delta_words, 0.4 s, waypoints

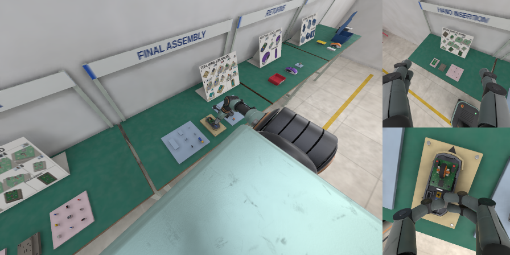R 191 781 576, -23 97 5, 54 8 84, 0, tips 0 -11 129, 12 4 129, -12 8 131. L -450 113 -134, -70 68 22, 41 14 90, 126, tips 0 75 145, 12 -74 147, -12 -74 147. Base. Head -42 56. Camera 814, 0 83 56, 100 0 0

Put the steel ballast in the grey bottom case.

R left 1 down 1 near 3 tipaway 4 cw 1 tipright 6t500503499i500500500m500494496 L right 0 tipaway 0 B500500500
